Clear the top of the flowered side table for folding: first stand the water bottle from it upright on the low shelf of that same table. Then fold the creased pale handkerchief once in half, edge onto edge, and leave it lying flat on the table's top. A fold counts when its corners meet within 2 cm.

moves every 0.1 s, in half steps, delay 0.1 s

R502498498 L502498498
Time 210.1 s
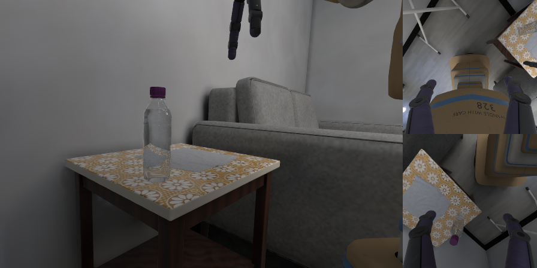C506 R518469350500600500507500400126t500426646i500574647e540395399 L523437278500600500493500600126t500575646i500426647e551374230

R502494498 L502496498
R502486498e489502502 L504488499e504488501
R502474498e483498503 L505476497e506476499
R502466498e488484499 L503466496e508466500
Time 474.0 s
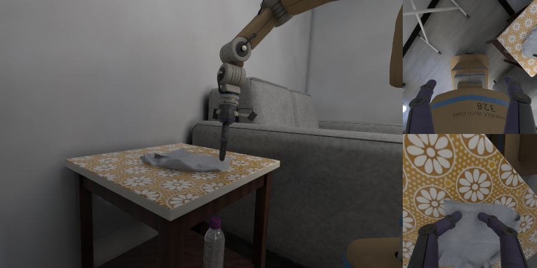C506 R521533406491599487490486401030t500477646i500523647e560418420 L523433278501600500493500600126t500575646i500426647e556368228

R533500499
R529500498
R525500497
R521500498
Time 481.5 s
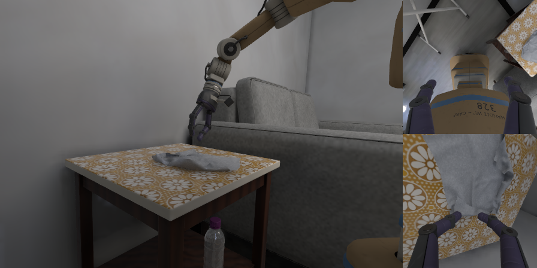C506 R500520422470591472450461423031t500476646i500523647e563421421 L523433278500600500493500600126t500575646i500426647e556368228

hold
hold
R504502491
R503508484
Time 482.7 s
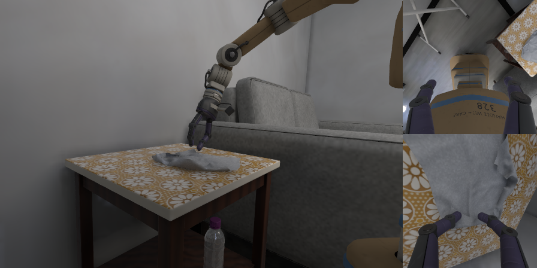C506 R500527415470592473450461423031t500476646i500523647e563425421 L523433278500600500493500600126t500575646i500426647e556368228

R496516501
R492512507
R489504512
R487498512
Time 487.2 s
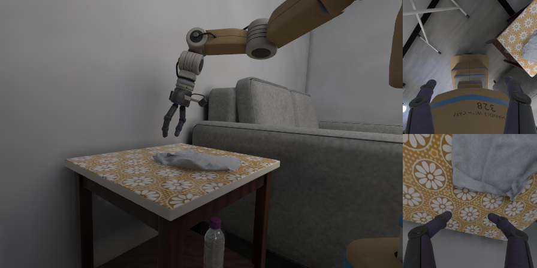C506 R480520428476597503473496404069t500457646i500543647e547445416 L523433278501600500493500600126t500575646i500426647e556368228

R510496473522470490500e491494496
R508496471522470492500e489498496
R508496471524470493500e487496495
R508496473524470493500e485492495
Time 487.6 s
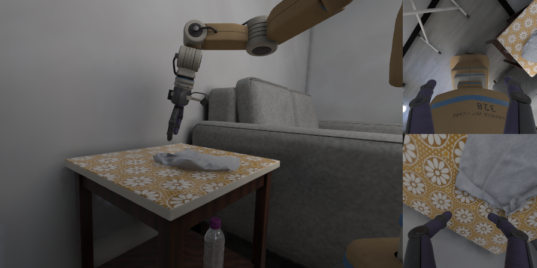C506 R481520423480597513492512401069t500457646i500543647e547444416 L523433278501600500493500600126t500575646i500426647e556367228

R508500473524470491500e483490494
R508506473522472492500e479496492
R507522477518476493500e482508490
R504536480515482495500
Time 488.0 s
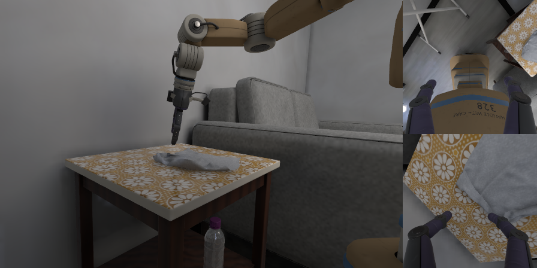C506 R482521418481595526514529405069t500457646i500543647e544442415 L523433278501600500493500600126t500575646i500426647e556368228

R502540488509490496500
R501532494
R501516496
hold
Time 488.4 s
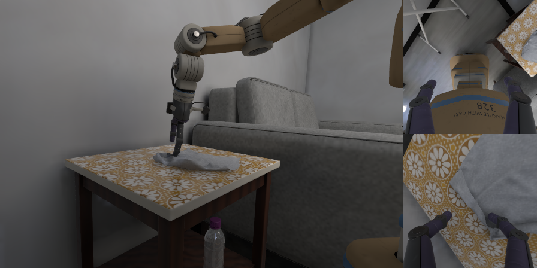C506 R483529416482593531523535409069t500457646i500543647e541446413 L523433278500600500493500600126t500575646i500426647e556368228

R502496498500500502500
hold
R502496500
hold
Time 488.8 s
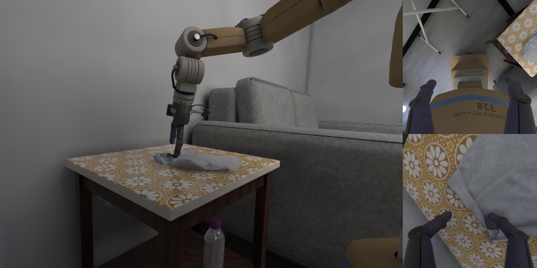C506 R482529416481593531523535409069t500457646i500543647e541446413 L523433278500600500493500600126t500575646i500426647e556368228

R497496505
R492496511
R489496514
R489496514500500500500
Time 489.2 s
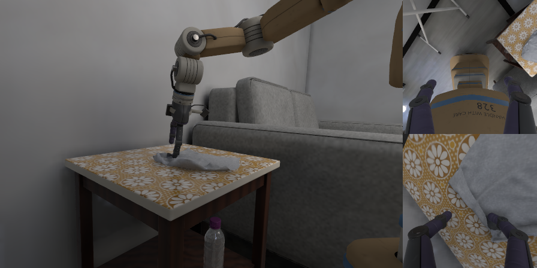C506 R482529417481593531523534409069t500457646i500543647e541446413 L523433278500600500493500600126t500575646i500426647e556368228

R489496514
R488496516
R490496516
R492496517
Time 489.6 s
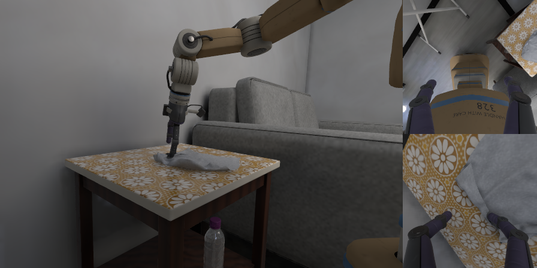C506 R479529421482593530523534409069t500457646i500543647e540446412 L523433278500600500493500600126t500575646i500426647e556368228

R494494517
R498494518500500500500
R502496519
R503496517
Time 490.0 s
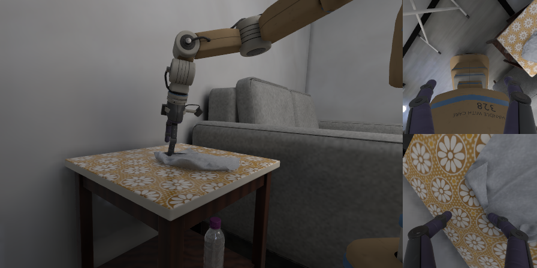C506 R477529424482594530523534409069t500457646i500543647e540446412 L523433278500600500493500600126t500575646i500426647e556368228

R502496511
hold
hold
hold
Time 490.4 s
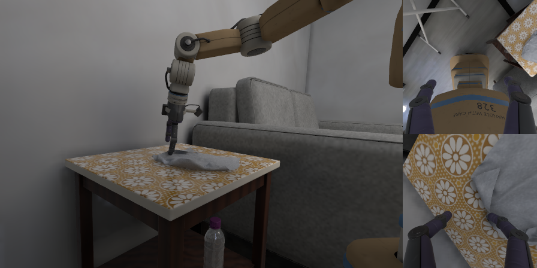C506 R477529427482594530523534409069t500457646i500543647e540446413 L523433278500600500493500600126t500575646i500426647e556368228

hold
R507496506
R512496513
R515496515
R515496515
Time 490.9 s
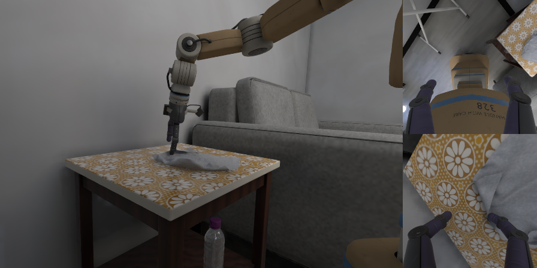C506 R479529429482593530523534409069t500457646i500543647e541445413 L523433278500600500493500600126t500575646i500426647e556368228

R515496515
R513496517
R512496519
R512496519
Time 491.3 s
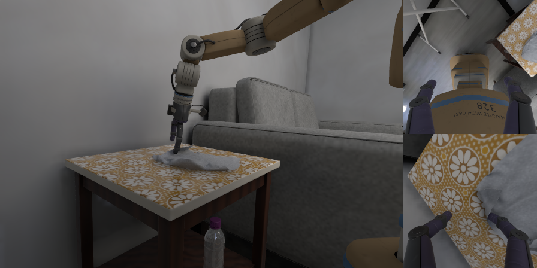C506 R481529433482593530523534409069t500457646i500543647e544444415 L523433278500600500493500600126t500575646i500426647e556368228

R510496519
R506496520
R506496520
R504496519
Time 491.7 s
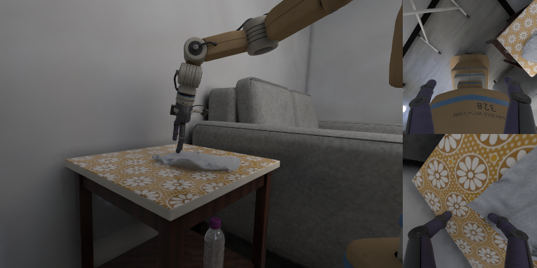C506 R483529437482594530523534409069t500457646i500543647e546444416 L523433278500600500493500600126t500575646i500426647e556368228

R502496519
R500496520
R498494520
R496494518
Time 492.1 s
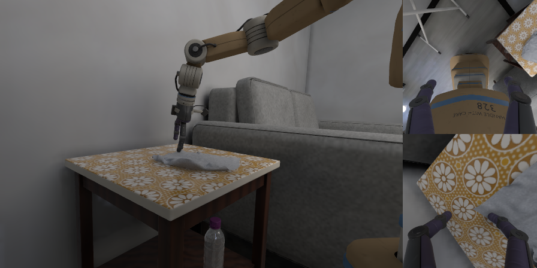C506 R483529442482594530523534409069t500457646i500543647e546444416 L523433278500600500493500600126t500575646i500426647e556368228

R494496517
R494496519
R494496519
R492496517
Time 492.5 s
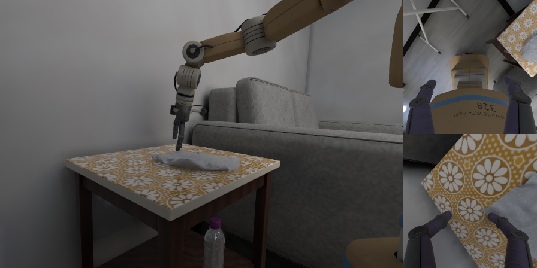C506 R481529446482594530523534409069t500457646i500543647e543444415 L523433278500600500493500600126t500575646i500426647e556368228

R492496517
R494494517
R498494510
R500496502
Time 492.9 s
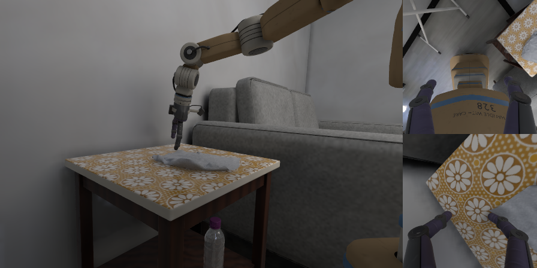C506 R480529450482594530523534409069t500457646i500543647e541445414 L523433278500600500493500600126t500575646i500426647e556368228

hold
hold
hold
R509484475498502500500
R517472450496502497500
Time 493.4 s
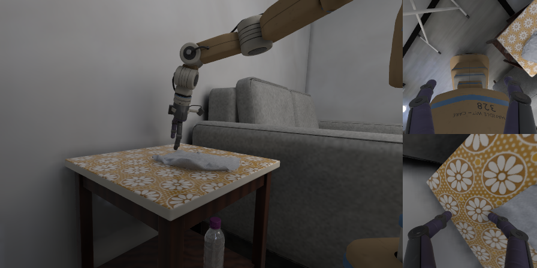C506 R479529450482594530523534409069t500457646i500543647e542444414 L523433278500600500493500600126t500575646i500426647e556368228

R520464435493504494500
R519464428491504494500
R518464426491504494500
R516462424491504494500
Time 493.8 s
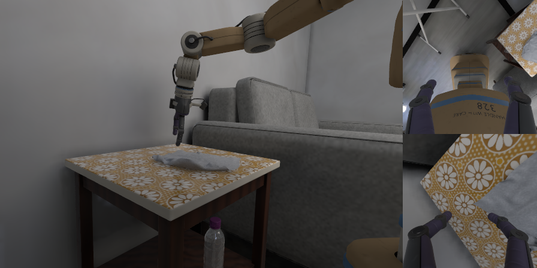C506 R483523436485595526521529407069t500457646i500543647e545442416 L523433278501600500493500600126t500575646i500426647e556368228

R510464422491504494500e483482494
R506466422489504494500e471472490
R504466421489504492500e470458488
R505466419489504492500e468454485
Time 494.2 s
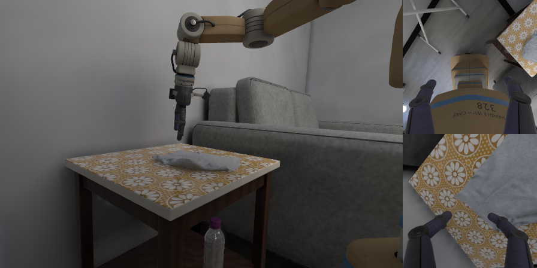C506 R485516420489597521520522405069t500457646i500543647e541436415 L523433278501600500493500600126t500575646i500426647e556368228

R504466421489504492500e463454482
R504466421489506492500e464456478
R502466423491506494500e468458477
R503468427491504494500e470464477
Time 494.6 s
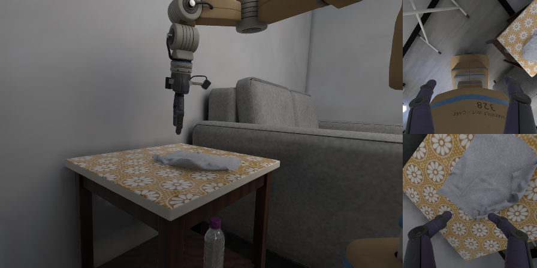C506 R485511406494599515518516403069t500457646i500543647e537429412 L523433278501600500493500600126t500575646i500426647e556368228

R503474435491502494500e474470478 Le501504504
R504478450493502494500e479474481
R504486472
hold
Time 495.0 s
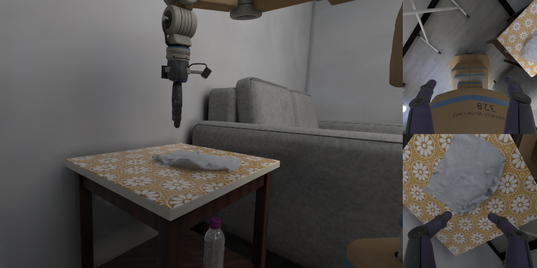C506 R486506392498599510516510402069t500457646i500543647e532421408 L523433278501600500493500600126t500575646i500426647e556368228

hold
R500496498
R500496498498502500500
R505502497494510501500
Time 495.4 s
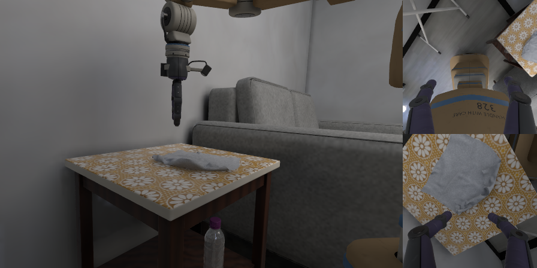C506 R486506392498600509516510402069t500457646i500543647e531421408 L523433278500600500493500600126t500575646i500426647e556368228

R508508493489520504500e512504509
R510514492487528505500e516506510
R510514492485530505500e521510517
R510516492483532505500
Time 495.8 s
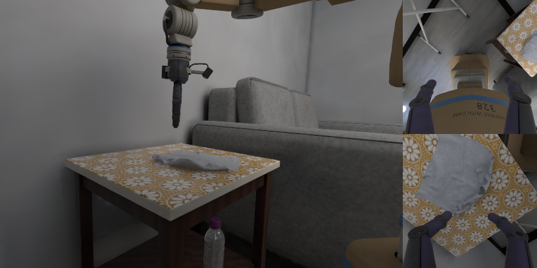C506 R487508390497600502500502400069t500457646i500543647e535423410 L523433278500600500493500600126t500575646i500426647e556367228

R510516492485530505500
R510516490485532505500
R510514490483532505500
R512516490483532505500
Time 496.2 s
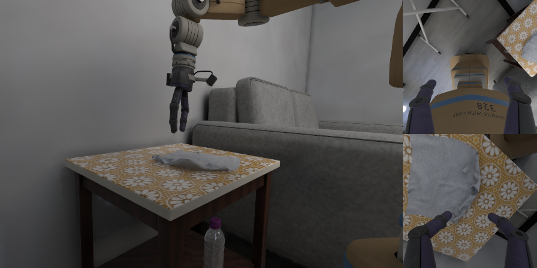C506 R488512388493599491477490403069t500457646i500543647e541427414 L523433278500600500493500600126t500575646i500426647e556367228

R510516492482530507500
R510516492482532507500
R510518492483532505500
R510520490485532505500
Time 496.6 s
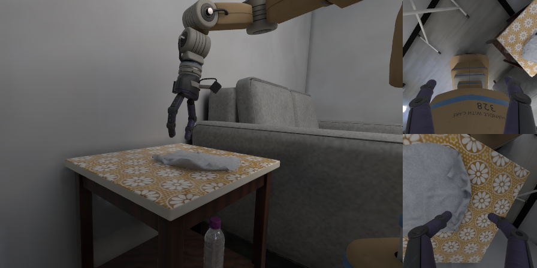C506 R490516387487598482459479411069t500457646i500543647e546430417 L523433278500600500493500600126t500575646i500426647e556367228

R511524488485530505500
R511532488485526505500
R507542487487522503500
R503540486493512503500
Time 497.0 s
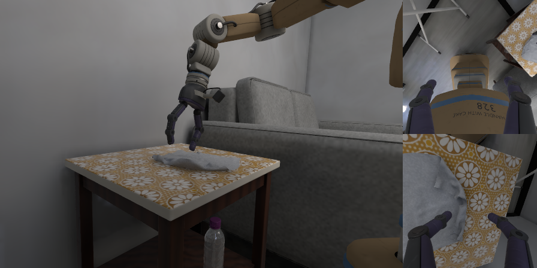C506 R492523384479594475441467426069t500457646i500543647e552434419 L523433278500600500493500600126t500575646i500426647e556367228

R501532488
R497516485
R493504482
R492498480
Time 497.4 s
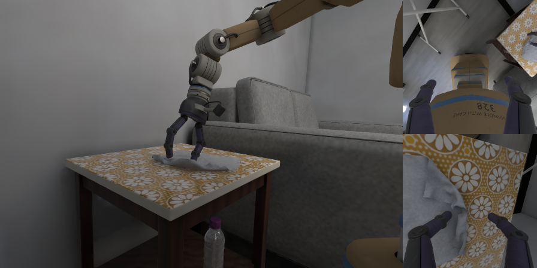C506 R491529381478594473438465429069t500457646i500543647e550435418 L523433278500600500493500600126t500575646i500426647e556367228

R492496480
R490496480
R490496480
R488496481
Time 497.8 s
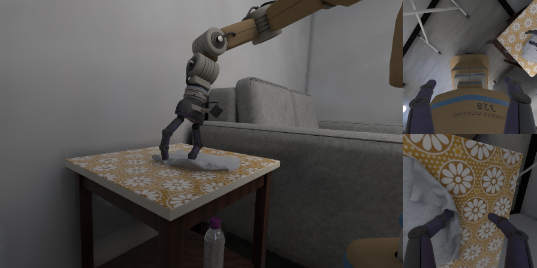C506 R489529378478594474438465429069t500457646i500543647e547435417 L523433278500600500493500600126t500575646i500426647e556367228

R485496483
R482496486
R481496492
R480496496
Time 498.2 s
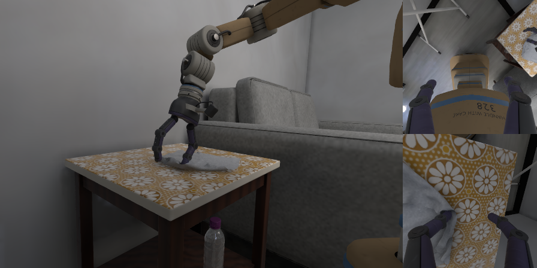C506 R485529374478594474438465429069t500457646i500543647e542435415 L523433278500600500493500600126t500575646i500426647e556367228

R480496500
R481496504
R482496508
R481496510
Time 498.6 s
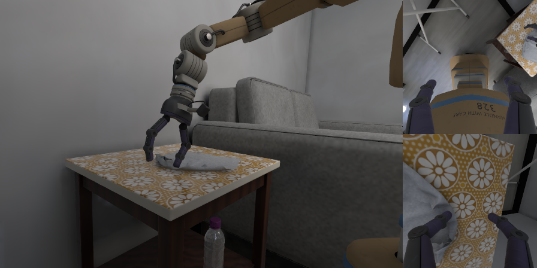C506 R481529375478594473438465429069t500457646i500543647e539435413 L523433278500600500493500600126t500575646i500426647e556367228

R483496511
R491496506
hold
hold
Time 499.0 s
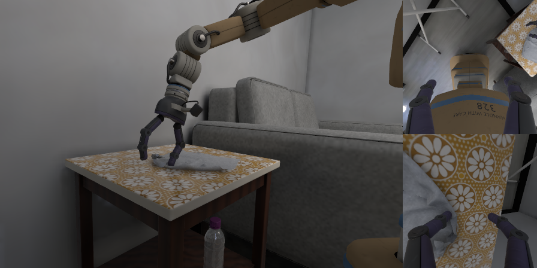C506 R478529377478594473438465429069t500457646i500543647e538435413 L523433278500600500493500600126t500575646i500426647e556367228

hold
hold
hold
hold
R500480500
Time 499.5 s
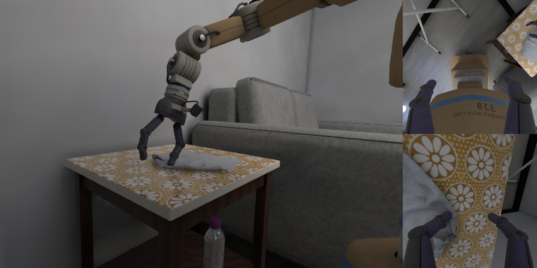C506 R478529377478594474438465429069t500457646i500543647e538435413 L523433278500600500493500600126t500575646i500426647e556367228

R499462504502500500500
R497452516507500497500e492478498
R492454529512498492500e476470489
R485464544517494485500e463472474
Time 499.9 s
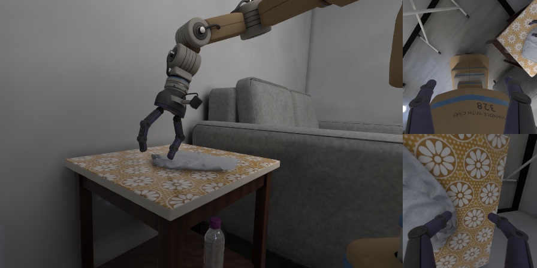C506 R477522379479595476438468428069t500457646i500543647e538431413 L523433278501600500493500600126t500575646i500426647e556368228

R481476553522492482500
R480484555524492481500
R480484555526492481500
R486486548522494484500
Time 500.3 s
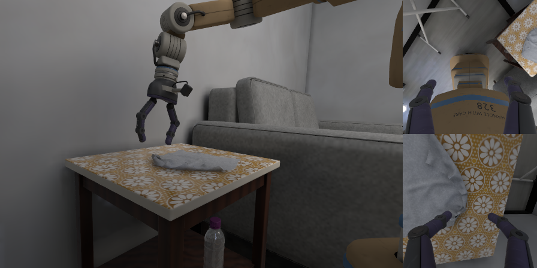C506 R473518391492599490439487422069t500457646i500543647e527427405 L523433278500600500493500600126t500575646i500426647e556368228

R488488538519496488500
R493492523512498492500
hold
hold
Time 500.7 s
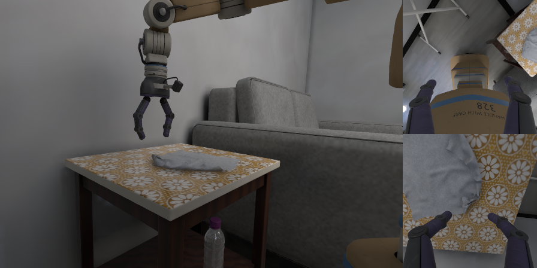C506 R471517398500600500441500419069t500457646i500543647e521426399 L523433278500600500493500600126t500575646i500426647e556368228

hold
hold
R504502499496484501500t500512500i500488500
R508506502491470502500
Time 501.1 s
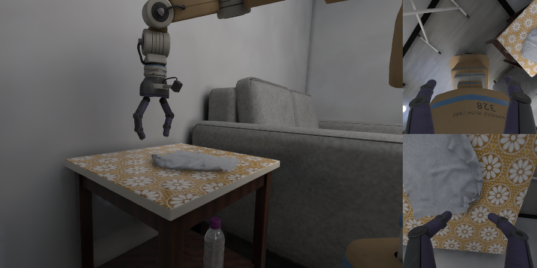C506 R471517398500600500442500419069t500457646i500543647e521426399 L523433278500600500493500600126t500575646i500426647e556368228

R509508504489464504500t500512500i500488500
R508508502489464504500i500495500
R510510502489462504500t500505500i500495500
R510510502489462504500t500503499i500496499
